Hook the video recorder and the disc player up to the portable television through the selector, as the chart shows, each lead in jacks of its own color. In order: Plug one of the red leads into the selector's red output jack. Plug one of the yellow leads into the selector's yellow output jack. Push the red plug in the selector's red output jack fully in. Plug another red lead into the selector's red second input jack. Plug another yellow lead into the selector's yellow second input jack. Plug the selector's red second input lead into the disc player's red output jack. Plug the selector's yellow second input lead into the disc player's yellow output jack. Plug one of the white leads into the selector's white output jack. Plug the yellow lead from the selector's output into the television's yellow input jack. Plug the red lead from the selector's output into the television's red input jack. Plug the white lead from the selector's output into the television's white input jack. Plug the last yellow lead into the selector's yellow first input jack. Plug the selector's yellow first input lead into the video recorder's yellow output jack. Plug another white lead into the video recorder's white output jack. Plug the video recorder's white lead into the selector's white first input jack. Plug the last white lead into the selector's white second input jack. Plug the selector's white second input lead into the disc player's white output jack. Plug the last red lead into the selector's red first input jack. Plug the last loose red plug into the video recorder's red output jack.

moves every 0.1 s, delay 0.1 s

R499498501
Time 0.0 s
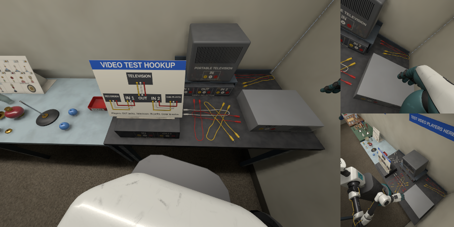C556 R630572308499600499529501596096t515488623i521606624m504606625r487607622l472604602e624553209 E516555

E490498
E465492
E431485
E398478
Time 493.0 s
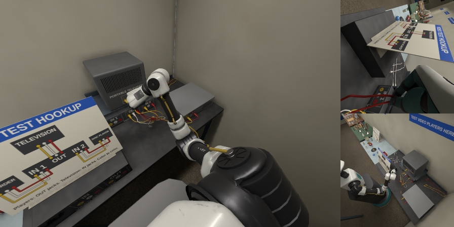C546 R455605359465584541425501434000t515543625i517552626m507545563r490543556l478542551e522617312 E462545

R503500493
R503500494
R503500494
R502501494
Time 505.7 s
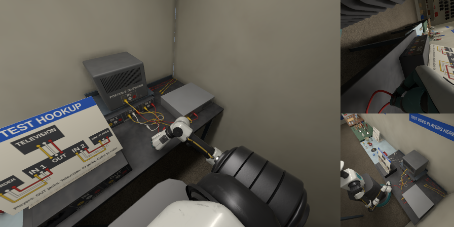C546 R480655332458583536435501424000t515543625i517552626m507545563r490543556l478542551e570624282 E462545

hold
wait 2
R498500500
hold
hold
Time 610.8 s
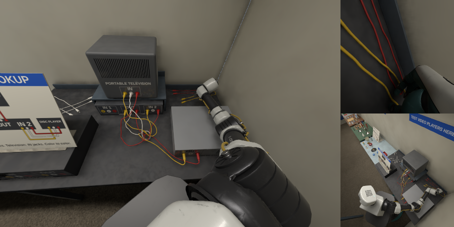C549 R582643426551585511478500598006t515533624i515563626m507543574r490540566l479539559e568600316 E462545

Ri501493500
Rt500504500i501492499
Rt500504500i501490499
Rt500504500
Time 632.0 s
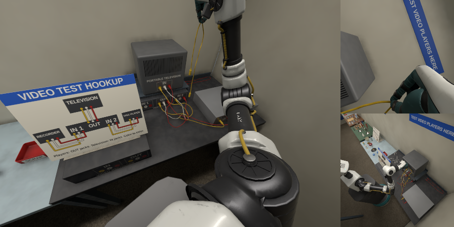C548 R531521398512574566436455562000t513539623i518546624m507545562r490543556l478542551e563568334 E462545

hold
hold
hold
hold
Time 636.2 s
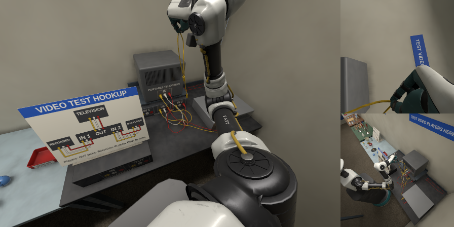C546 R505524382502563578414462533000t513539623i518546624m507545562r490543556l478542551e549577338 E462545

R472503489502489501500
R473504489502489501500
R473505490501489502500
R474506491501490502500
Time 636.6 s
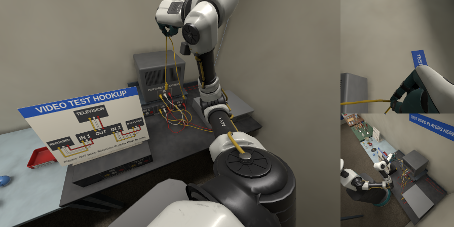C546 R494526379490560579410460519000t513539623i518546624m507545562r490543556l478542551e544581337 E462545

R474510492500490501500
R475514494499490500500
R476516495498491500500
R478517497497492500500
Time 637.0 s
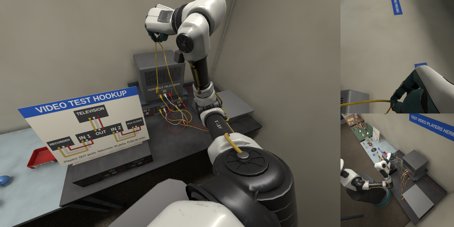C546 R484531376478560577409459506000t513539623i518546624m507545562r490543556l478542551e541586336 E462545

R480520499496494500500
R483523501495495499500
R485524502495496498500
R488523502495497498500
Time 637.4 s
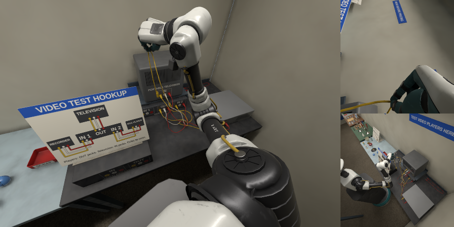C546 R476540376472564571409459500000t513539623i518546624m507545562r490543556l478542551e537592333 E462545

R490521502496497498500
R493518502497498498500
R495514501497499498500
R496509500498499499500
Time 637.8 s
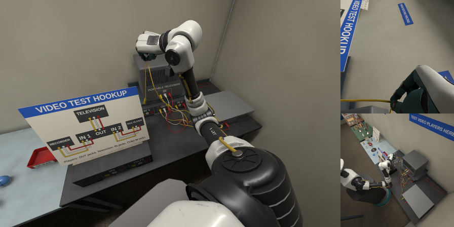C546 R472550377471569566407462499000t513539623i518546624m507545562r490543556l478542551e536596331 E462545

R497504499
R499500499
hold
hold
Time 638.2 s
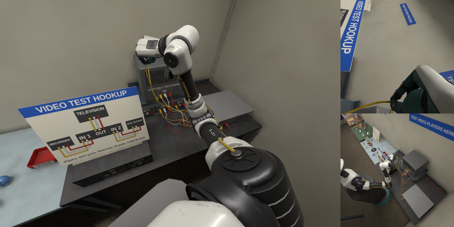C546 R471553378471571565407463499000t513539623i518546624m507545562r490543556l478542551e536598330 E462545

hold
hold
hold
hold
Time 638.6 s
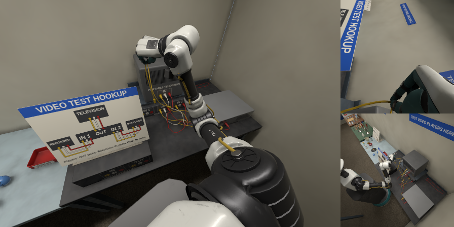C546 R471553378471571565407463499000t513539623i518546624m507545562r490543556l478542551e536598330 E462545

hold
hold
hold
hold
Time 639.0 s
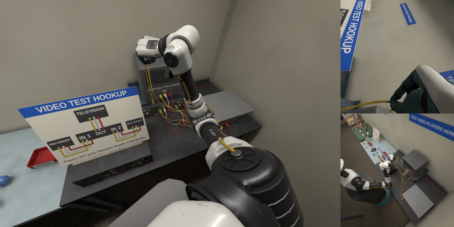C546 R471553378471571565407463499000t513539623i518546624m507545562r490543556l478542551e536598330 E462545

hold
hold
hold
hold
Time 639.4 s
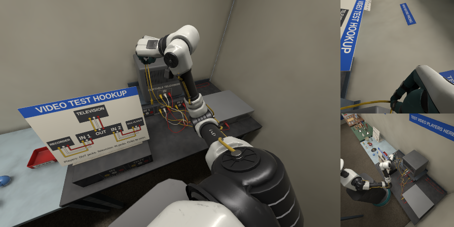C546 R471553378471571565407463499000t513539623i518546624m507545562r490543556l478542551e536598330 E462545

hold
R499494498
R498489497502500501500
R497484496503500502500
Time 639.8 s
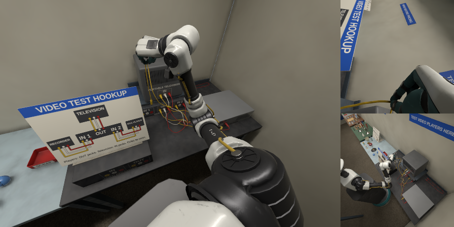C546 R471552378471571565407463499000t513539623i518546624m507545562r490543556l478542551e536597330 E462545

R497481495504499503500
R498479495504499504500
R498477495505499504500
R498477494505499504500
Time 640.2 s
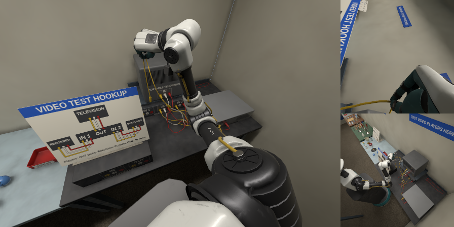C546 R471546377468567567409460496000t513539623i518546624m507545562r490543556l478542551e534595332 E462545

R497477493505499504500
R496478493504499505500
R495477492504499505500
R495478492504498505500
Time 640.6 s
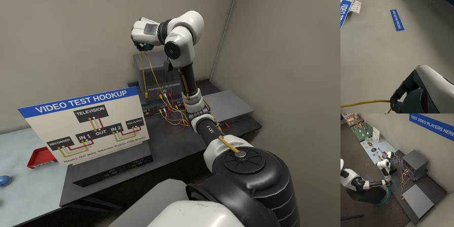C546 R470537375463560571411455492000t513539623i518546624m507545562r490543556l478542551e531593333 E462545

R496478491505498505500
R497481492504498505500
R498483493503498504500
R497487495502499503500
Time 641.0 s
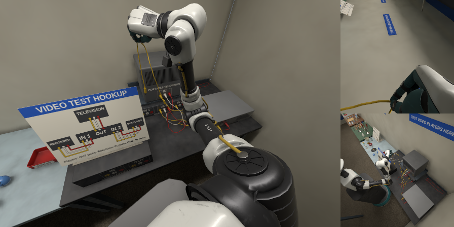C546 R468529373458553573415449488000t513539623i518546624m507545562r490543556l478542551e528590334 E462545

R497490496502499502500
hold
hold
hold
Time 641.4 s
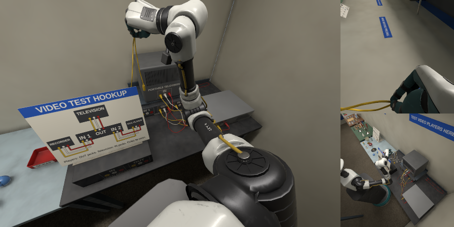C546 R467526372455550574417447485000t513539623i518546624m507545562r490543556l478542551e527589335 E462545

hold
hold
R500498497
hold
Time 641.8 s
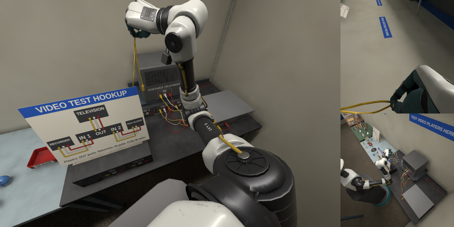C546 R467526372455550574417447485000t513539623i518546624m507545562r490543556l478542551e527589335 E462545

hold
R499499498
hold
hold
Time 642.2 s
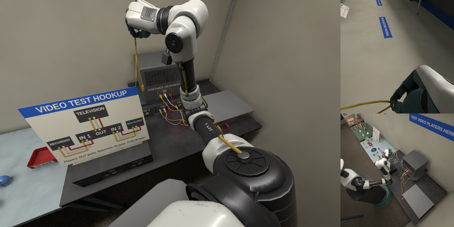C546 R467526372455550574417447485000t513539623i518546624m507545562r490543556l478542551e527589335 E462545

hold
hold
hold
hold
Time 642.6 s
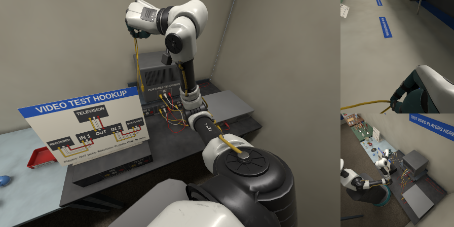C546 R467526372455550574417447485000t513539623i518546624m507545562r490543556l478542551e527589335 E462545

hold
hold
hold
hold
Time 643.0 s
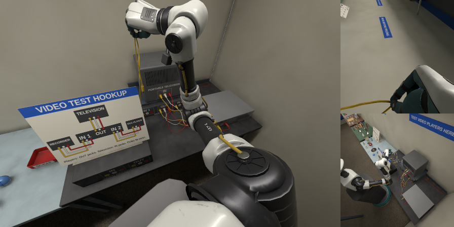C546 R467526372455550574417447485000t513539623i518546624m507545562r490543556l478542551e527589335 E462545

hold
hold
hold
hold
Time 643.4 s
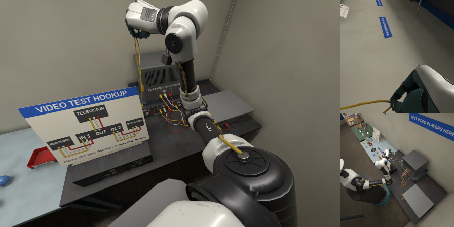C546 R467526372455550574417447485000t513539623i518546624m507545562r490543556l478542551e527589335 E462545

hold
hold
hold
hold
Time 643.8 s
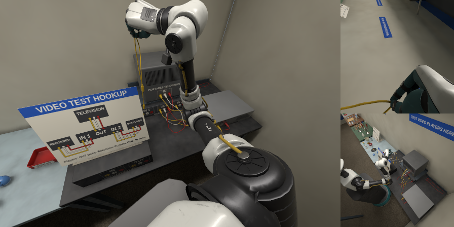C546 R467526372455550574417447485000t513539623i518546624m507545562r490543556l478542551e527589335 E462545

hold
hold
hold
hold
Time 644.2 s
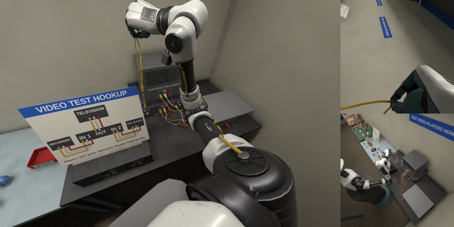C546 R467526372455550574417447485000t513539623i518546624m507545562r490543556l478542551e527589335 E462545

hold
hold
hold
hold
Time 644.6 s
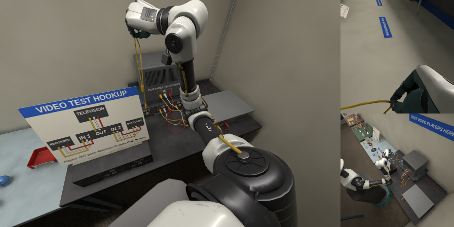C546 R467526372455550574417447485000t513539623i518546624m507545562r490543556l478542551e527589335 E462545

hold
hold
hold
hold
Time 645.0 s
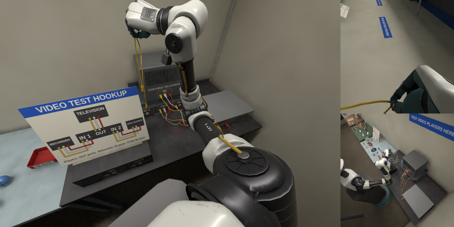C546 R467526372455550574417447485000t513539623i518546624m507545562r490543556l478542551e527589335 E462545

hold
hold
hold
hold
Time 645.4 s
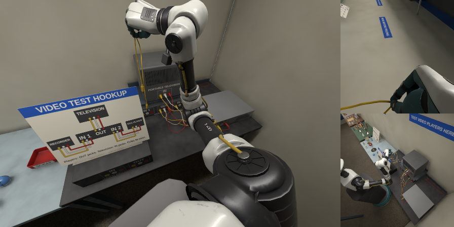C546 R467526372455550574417447485000t513539623i518546624m507545562r490543556l478542551e527589335 E462545

hold
hold
hold
hold
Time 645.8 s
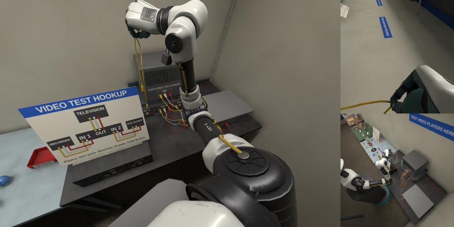C546 R467526372455550574417447485000t513539623i518546624m507545562r490543556l478542551e527589335 E462545

hold
hold
hold
hold
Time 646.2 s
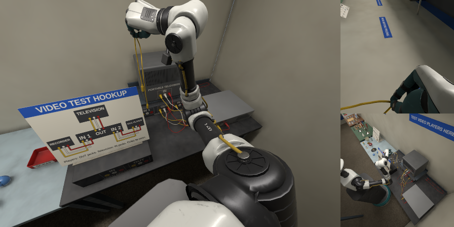C546 R467526372455550574417447485000t513539623i518546624m507545562r490543556l478542551e527589335 E462545

hold
hold
hold
hold
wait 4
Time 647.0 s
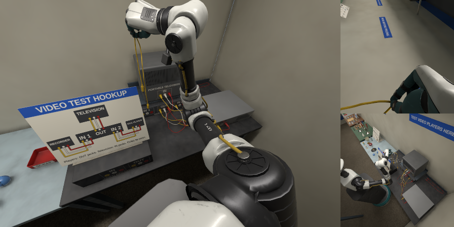C546 R467526372455550574417447485000t513539623i518546624m507545562r490543556l478542551e527589335 E462545

R500502500500501499500
R500506503501501497500
R500511506501502496500
R501515508501502495500
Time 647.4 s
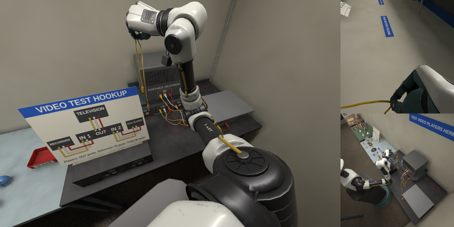C546 R467528373457551574415449485000t513539623i518546624m507545562r490543556l478542551e527590334 E462545

R502519509501503495500
R503521510501503494500
R503521510501503494500
R504520511500502494500
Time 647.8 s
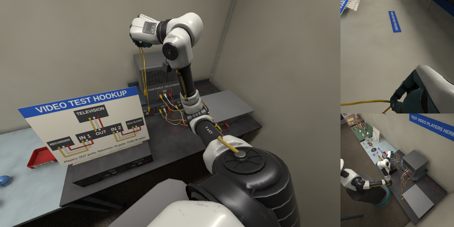C546 R469536378463553576411456488000t513539623i518546624m507545562r490543556l478542551e529594332 E462545

R504520511500502495500
R504521511500502495500
R502521509500501495500
R502521507500501495500
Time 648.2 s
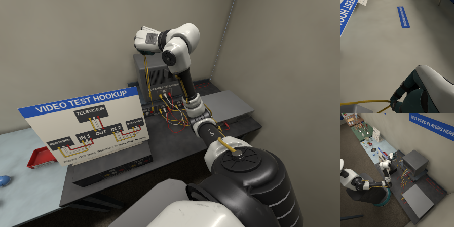C546 R471545383469556577408462491000t513539623i518546624m507545562r490543556l478542551e534597330 E462545

R501522506499501495500
R502523505499501494500
R501523502499500494500
R501523499499499495500
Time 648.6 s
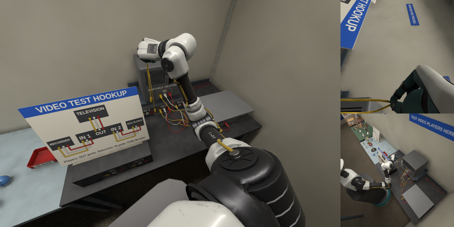C546 R472555386474559577405469492000t513539623i518546624m507545562r490543556l478542551e536601328 E462545

R501524496499499495500
R501524494499499494500
R502522491498498494500
R504520488498498494500
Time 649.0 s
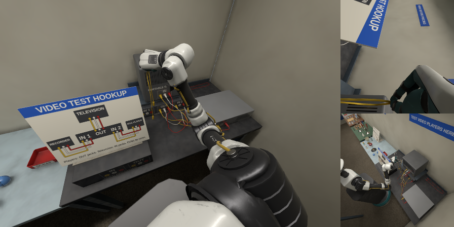C546 R472566385478562576403476491000t513539623i518546624m507545562r490543556l478542551e539605324 E462545

R506518485498498493500
R507517482498498493500
R507514481497498493500
R508514481496498493500
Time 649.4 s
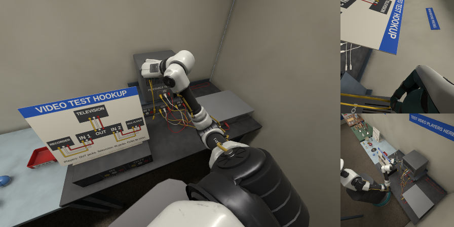C546 R475574379481566573402485489000t513539623i518545624m507545562r490543556l478542551e545607322 E462545

R507513482494498492500
R508514483493498492500
R508514483493498492500
R509516483492498492500
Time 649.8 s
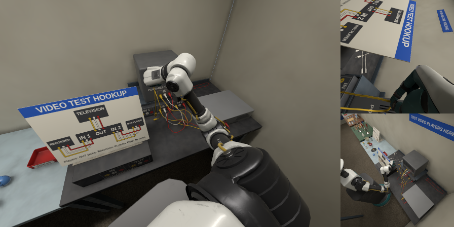C546 R479580372487573567401494487000t513539623i518545624m507545562r490543556l478542551e550607321 E462545

R509515483491497491500
R509515484491496490500
R507513486492496491500
R506511487494496492500
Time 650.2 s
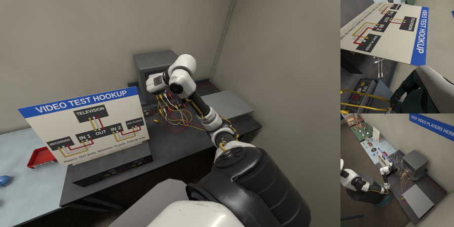C546 R483587366494581558402505483000t513539623i518545624m507545562r490543556l478542551e555605321 E462545

R505508490495497494500
R504505492496498495500
hold
R500499498
